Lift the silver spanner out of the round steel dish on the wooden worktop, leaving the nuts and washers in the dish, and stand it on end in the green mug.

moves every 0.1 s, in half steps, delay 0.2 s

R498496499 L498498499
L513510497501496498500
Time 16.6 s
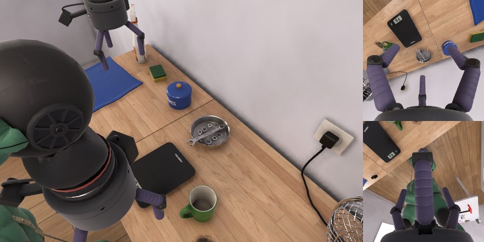C549 R478589282500600500558499419102e414516222 L461587383500600500442500581102e377528355

L534532495500492496495
R497498501 L556558490501482494500
L572578487501470489482
L577590485503462486500
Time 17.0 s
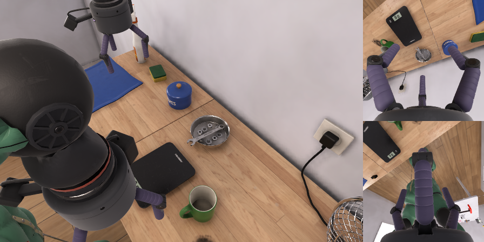C549 R478589282500600500558499419102e414516222 L464591383502600500439501579102e379529355

R496496498 L574596486504458484469
L569598488504458484500
L564604487504458484481
L562606488503458481500
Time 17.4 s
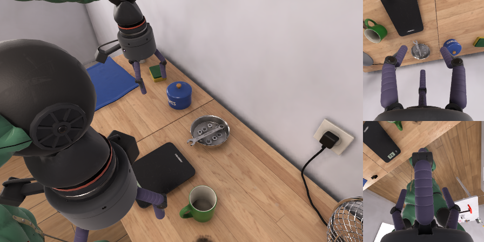C549 R478589282500600500558499419102e414516222 L480610380510599503421506561071e390538355

L559610489503458481487
L556610490503458481500
L551610492504458484500
L547610495504458484500
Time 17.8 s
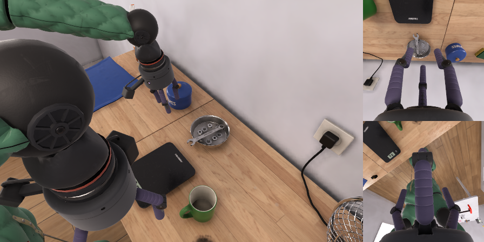C549 R478589282500600500558499419102e414516222 L490627379517598508410512542051e396544355

L546610498504458484500
L540606500504464484500
L535598502502474487500
L527584504502484492500
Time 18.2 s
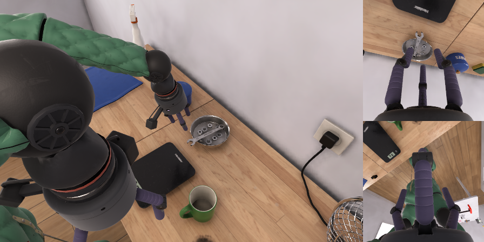C549 R478589282500600500558499419102e414516222 L500650378523596516403521515051e406558353

L520570505
L513554506
L508540506
L504524504
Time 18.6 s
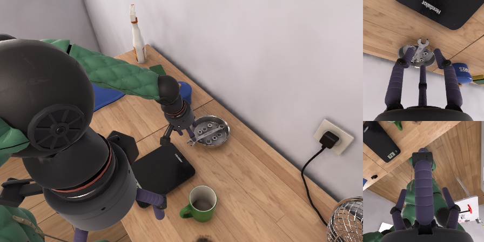C549 R478589282500600500558499419102e414516222 L504663378525595518403524509051e410566353

L501510503
hold
hold
hold
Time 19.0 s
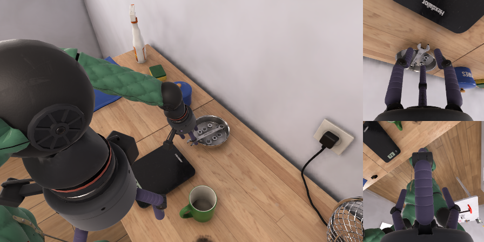C549 R478589282500600500558499419102e414516222 L506667379525595518403524509051e412572353

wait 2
L495494502
L495492502
hold
L496496500
hold
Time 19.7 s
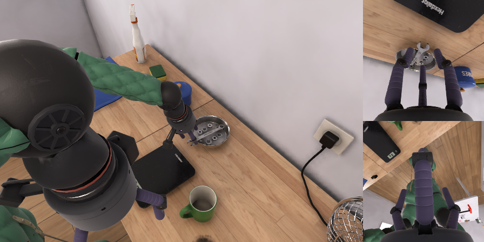C549 R478589282500600500558500419102e414516222 L506667379525595518403524509051e412571353

hold
L501516503500502500500
L506532505
L507542508499502502500
L509536509
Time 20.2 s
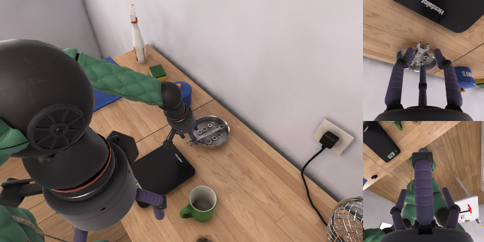C549 R478589282500600500558499419102e414516222 L506670380525595518403524510051e413574354

L505528507
L504520504
L501512503
L501508503501500498460
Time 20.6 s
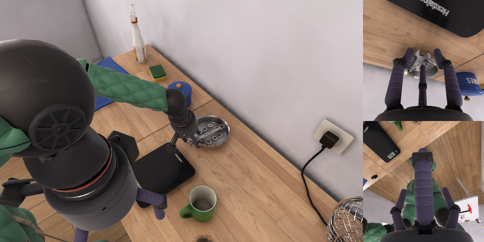C549 R478589282500600500558499419102e414516222 L508675381524595517403523510051e415579354

L499504502501500498460
L497502501500500500460
hold
L497496501500500500460
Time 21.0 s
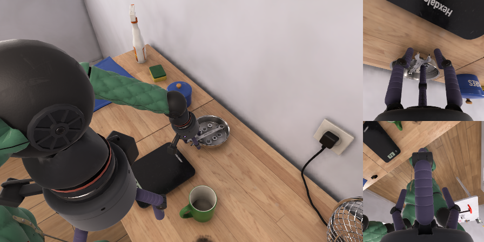C549 R478589282500600500558499419102e414516222 L508678381525595518403524510050e415582354

L497496501500500500463
hold
hold
hold
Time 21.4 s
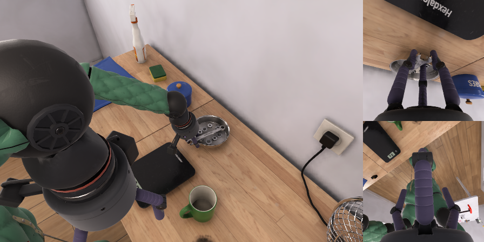C549 R478589282500600500558499419102e414516222 L508678381525595517403523510033e415582354

hold
L495478497499500497500
L492456494495500497500
L488432487487496500500
L486420479479490503500
L487420476471484508500
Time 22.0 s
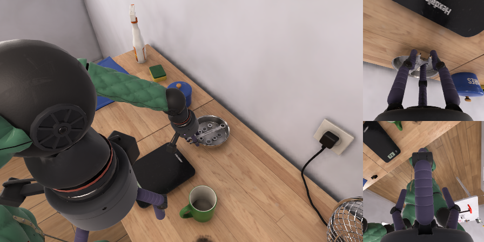C549 R478589282500600500558500419102e414516222 L508673381526595516403524509033e414579354

L489426472468478511500
R497498501 L492434471464476513500
L492438467464476513500
L493442465462478510500
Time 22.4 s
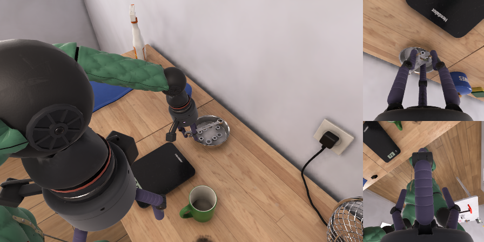C549 R478589282500600500558500419102e414516222 L506660376520598502402520495033e413573355

L494446463460480509500
L496450464459480506500
L496454462459480506500
L496456462459480506500
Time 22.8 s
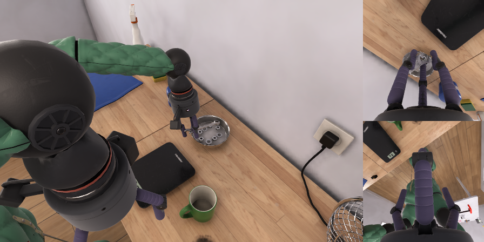C549 R478589282500600500558499419102e414516222 L506651370515597482403511478033e414574355

L496454460458482508500
L495454457458480508500
L496454453462480510500
L496452446464476513500
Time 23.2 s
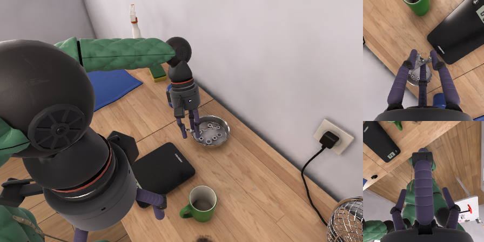C549 R478589282500600500558499419102e414516222 L506643364514590460406499465033e415579356

L494452436468476520500
L494450432470474521500
L493452429470474521500
L494454432467474517500
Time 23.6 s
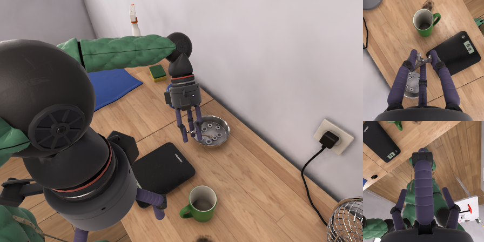C549 R478589282500600500558499419102e414516222 L506634352513580442415479452033e416581355

L494458436466474514500
L495464439465474512500
L495466439463474511500
L495470439463476511500
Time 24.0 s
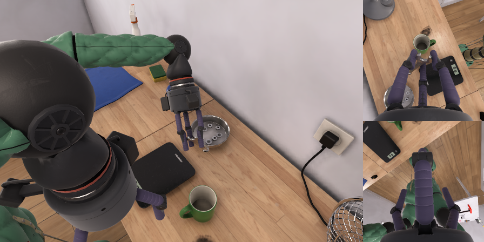C549 R478589282500600500558500419102e414516222 L506627340516568429426460445033e413572356

L495474439463476511500
L496478440467478508500
L496484440471480508500
L494490441479486505500
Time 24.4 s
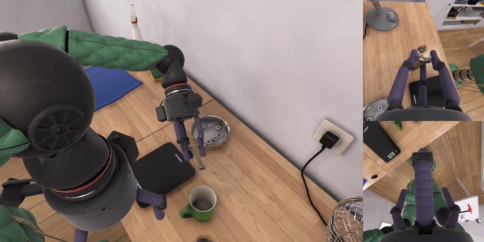C549 R478589282500600500558500419102e414516222 L506624331523554419436445446033e411567356

L494498441487492503500
L494504450
L494508463
L496506482
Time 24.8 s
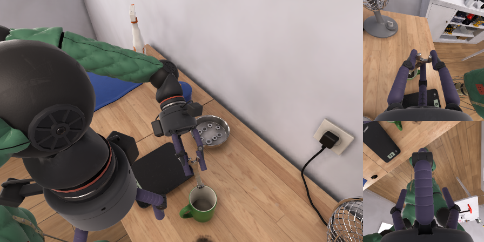C549 R478589282500600500558500419102e414516222 L505623320528545415442437448033e408563355

hold
hold
L496496500
hold
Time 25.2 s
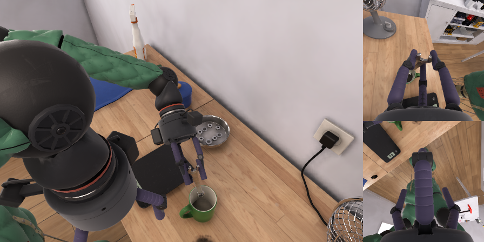C549 R478589282500600500558499419102e414516222 L505624316528545415442437448033e408562353

L496500500
L497524501
L497554501
L496578500
L495586502498502499500
L491582500
